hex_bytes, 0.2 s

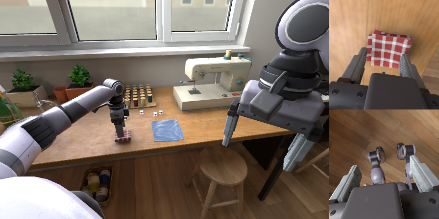R 174 216 209, 0 100 0, 82 0 -57, 94. L -199 445 549, 0 100 0, 17 0 -99, 63. Camera 1230, 0 52 85, 100 0 0

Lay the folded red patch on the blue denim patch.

80080080080080080000080480180B8008008005A5
